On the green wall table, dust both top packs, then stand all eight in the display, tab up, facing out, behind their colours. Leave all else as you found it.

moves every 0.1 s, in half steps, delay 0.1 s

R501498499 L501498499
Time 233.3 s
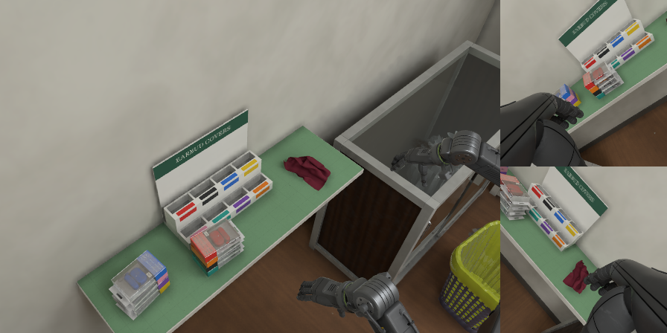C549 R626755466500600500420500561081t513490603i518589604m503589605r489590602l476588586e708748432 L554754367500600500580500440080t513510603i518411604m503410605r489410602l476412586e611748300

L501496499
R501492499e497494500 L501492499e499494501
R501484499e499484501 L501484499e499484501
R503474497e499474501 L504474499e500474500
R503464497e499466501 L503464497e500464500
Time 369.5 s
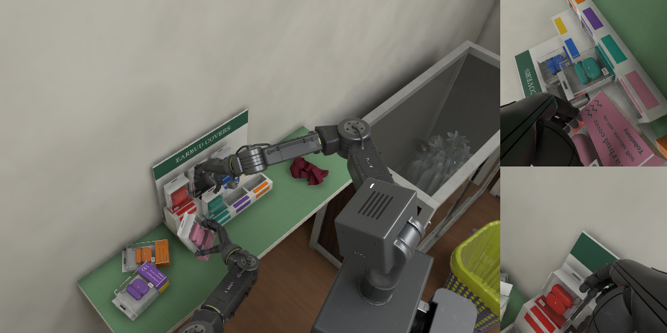C549 R476772463473596492415480550056t513506604i518574606m504575605r490574602l477575592e582730477 L475804439407527525476507403080t512515601i517416606m503419606r490418602l477421590e482764341

R490508397475476480500 L536498518492516524500
R491504418476480481500
R494500448
R498498474492494494500
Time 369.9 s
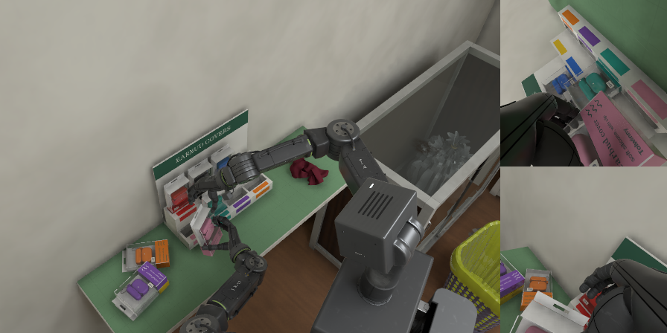C549 R475774447486596477408496540056t513505604i518574606m504574605r490574602l477575592e574730476 L481803442407516532467499405080t512515601i517416606m503419606r490418602l477421590e484764345

hold
hold
R501498499
hold
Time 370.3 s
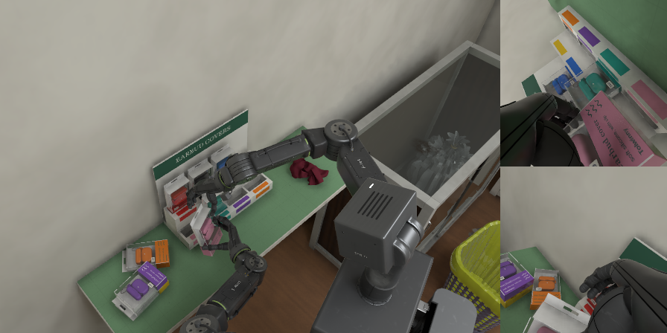C549 R475774445487596474408498538056t513505604i518574606m504574605r490574602l477575592e573730475 L481803442407516532467499405080t512515601i517416606m503419606r490418602l477421590e484764345

hold
R489510497499500493500e478492494
R480520497496502487500e465496489
R486538494496502487500
R497550491
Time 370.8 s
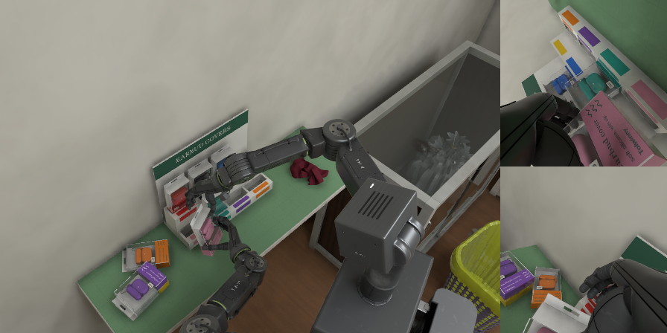C549 R473775445490596473408501539056t513505604i518574606m504574605r490574602l477575592e570730475 L481803442407516532467499405080t512515601i517416606m503419606r490418602l477421590e484764345

R510554490
R516546490t500503500i500498500m500497500r500497500l500497500 Li501510502r500506501
R514532492t500505500i500496500m500495500r500495500l500495500
R512522492t500505500i500496500
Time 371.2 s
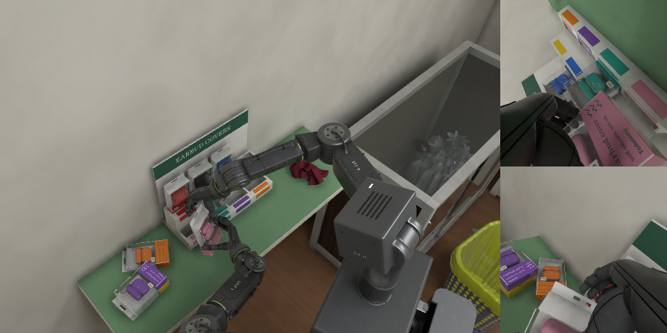C549 R473783444493596472408505539055t513506604i518573606m504574605r490573602l477575592e569733474 L481803442407516532467499405080t512515601i517416606m503419606r490418603l477421590e484764345

R507512493t500505500i500496500m500495500r500495500l500496500 L500498497
Rt500505500i500495500m500495500r500495500l500495500
Rm500495500r500495500l500495500
Rt500504500i500495500m500495500r500495500l500495500
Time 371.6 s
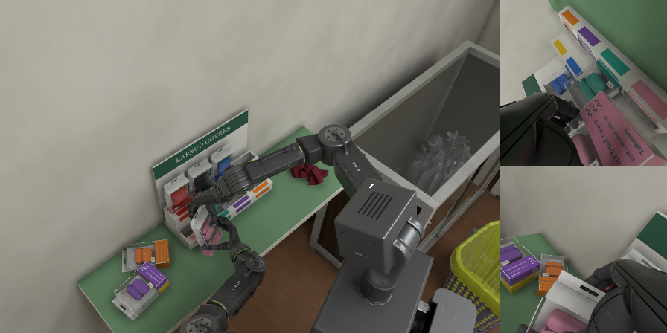C549 R475787444493596472408505539044t513512604i518568606m504567605r490567602l477568592e570734474 L481803442407516532467499405080t512516601i518416606m503419606r490418603l477421590e484764345

Rt500504500i500495500m500495500r500495500l500495500
Rt500504500i500494500m500495500r500495500l500495500
Rt500504500i500494500m500495500r500495500l500495500
Rt500504500i500494500m500495500r500495500l500499500
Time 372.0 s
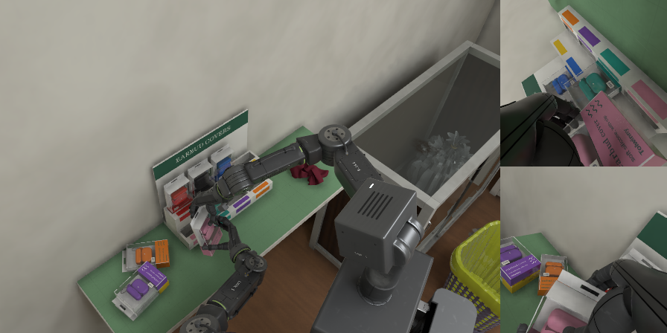C549 R475787444493596472408505539033t513516604i518562606m504561605r490561602l477562592e570734474 L481803442407516532467499405080t512516601i518416606m503419606r490418603l477421590e484764345

Rt500499500i500494500m500495500r500499500l500501500
Ri500496500m499500500
Rt500510498i500496498m500499499r500498499l500499500 Lt499490503i500504501m500505500r500503500
R503500497t501520495i499493497m500497498r500497499l500499500 L503498497t499500500i499500500m500500501r500500501
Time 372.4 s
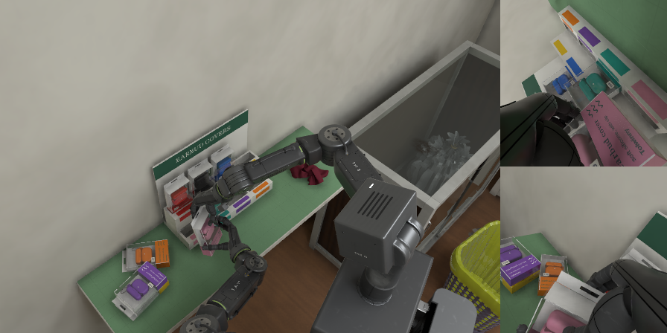C549 R475787444493596472408505539030t513515605i518557606m504558605r490559603l477562592e570734474 L481803442407516532467499406080t513516601i518416606m503419606r490418603l477421590e484764345

R504500496t502525493i499489496m500495498 Lt500501499i500499500m500499500r500499500l500499500
R504498496r500497499l500499500 L506498497t500502499i500499500m500498500r500498500l500498499
R504498496t502522494i500488497m500494498r500496499 L520496492t500501499i500499500m500498500r500498500l500497499
R504498496 L547492483t500502499i500498500m500497500r500497500l500497499e509516495
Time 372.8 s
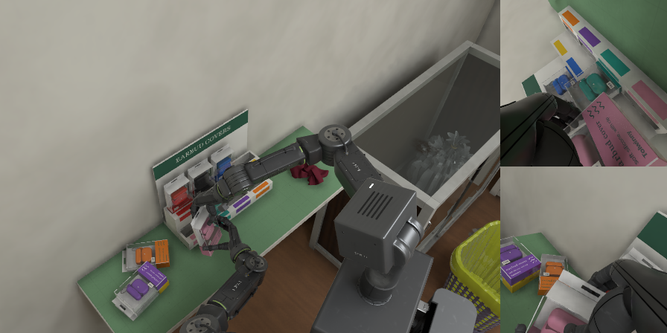C549 R475787443493596472408505539027t513519604i517558605m503558605r489559602l477561592e570734474 L481803442407516532467499405080t512518600i518414605m503417606r490417603l477420590e484764345

R498484504503502506500t501521494i500487497l500499500 L557488476502500490500t500504497i500494497m500493499r500493499l500495498e510532482
R488462520508504514500 L547484474506498478500t499507495i500486493m500485494r500486494l500488492e511542468
R474436536515508524500 L518484472509494463500t500501499i500492496m500491497r500491497l500492495e504538458
R463414552519514532500 L489484474512490458500t500503497i500488493m500490494r500490494l500490493
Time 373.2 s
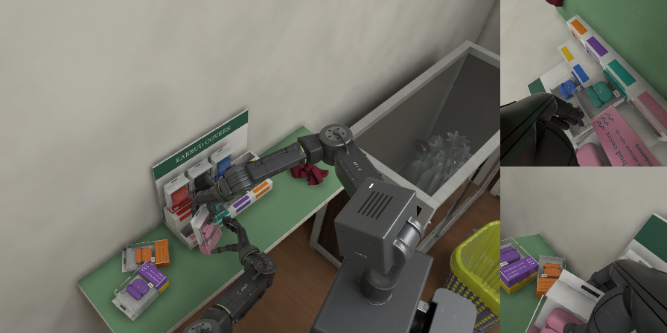C549 R475785445490596474408502540026t514519604i518557605m503558605r489558602l477560592e571734474 L489802440408521532467501405080t512522597i517411604m503410605r490410602l477415587e485768342

R461404551520520533500 L461486474514488456500t500503497i500492494m500494495r500493495l499490492
R467402540522524532500 L441486470512486458500t500502498m500494496r500494496
R477416522522530529500 L427486467511484456500t500497502i500498498m500499500r500499499l499497497
R487434504521536525500e482488495 L416486464511482456500m500501501r500501501l499499499
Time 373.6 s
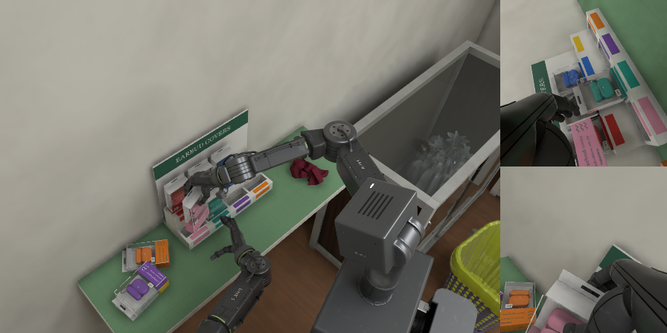C549 R468771454472595486414482548026t514519604i518557605m503558605r489558602l477560592e572731475 L484800436413541528475515404080t512525594i517400598m503399598r490399595l477404580e483771335

R497462491518540519500t499521494l500499500 L409486463512480458500t500498502i500502502m500503502r500503502l499500500
R502492487515544513500 L406484463511478459500t500498501i500503501m500501500
R503528489511540509500 L408484461511476459500t500495502i500505502m500503501l500499499e473476460
R503568494508532506500 L408484461509474461500t500498501i500501500m500501500l500498499
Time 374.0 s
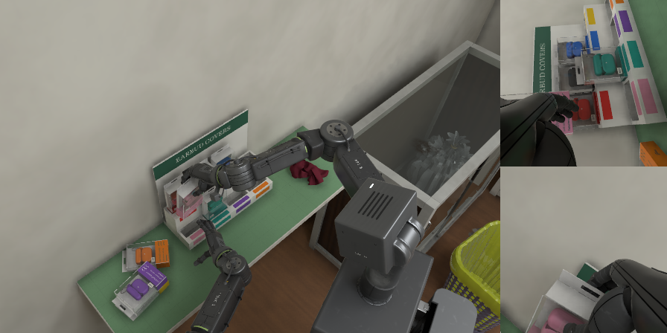C549 R466762455460592504429466562026t513519604i518557605m503558605r489558602l477559592e568730474 L470799430423560522491525403080t512522597i517401599m503401600r490401597l476405581e479769326

R503598500506520503500e475548485 L408486461508472462500
R501614504e485552487 L412488463508472462500
R503610503e492550488 L416490464506470463500
R504596504e496546490 L423490466506470463500
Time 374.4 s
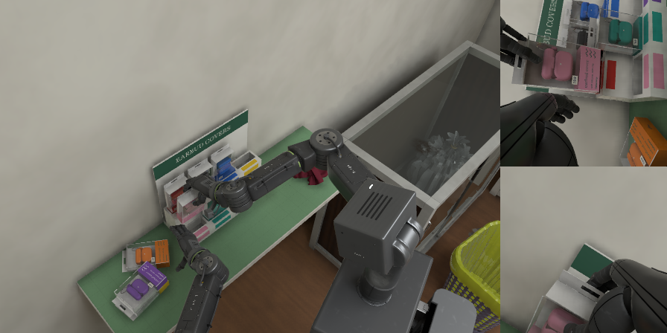C549 R466776455459590513439462570026t513519604i518557605m503558605r489558602l477559592e564737472 L455798424436575515512529405080t512519598i517403599m503402600r490401597l476404579e475764321

R504568502e495532491 L429492466506468463500
R504540502 L436494467506468463500
L443498469505468465500
L448502472504468466500
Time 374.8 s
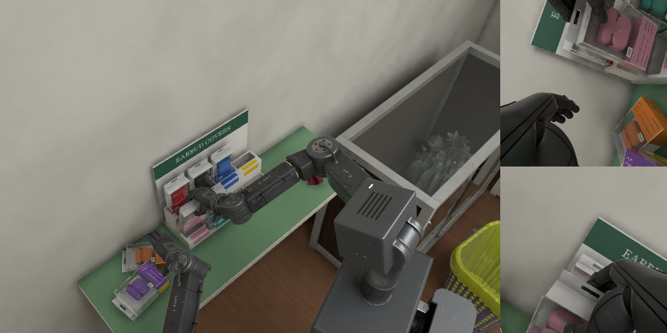C549 R466789456459590513440462570026t513519604i518557605m503558605r489558602l477559592e564743471 L443797418451587507534527410080t512520598i517402599m503402600r490401597l476404579e473762318

L455506474504466466500
L461510476505466468500
L468514478502466468500
L474518481502466468500
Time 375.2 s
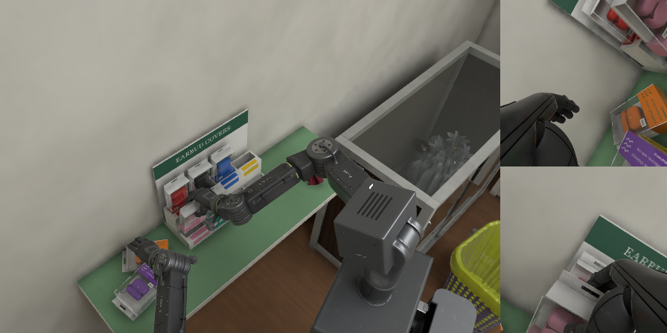C549 R466790456459590513440462570026t513519604i518557605m503558605r489558602l477559592e564743471 L435798414469595502555520419080t512520598i517402599m503402600r490401597l476404579e473761319

L478522485502464468500
L483528488501464469500
L489536491501468472500
L494544494499476479500
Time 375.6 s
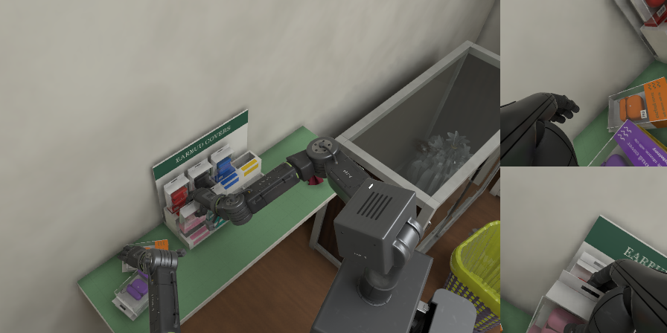C549 R466790456459590513440462570026t513519604i518557605m503558605r489558602l477559592e564743471 L431802412487599498573508432080t512520598i517402599m503402600r490401597l476404579e473761323

L499542496500484486500
L500528497
hold
hold
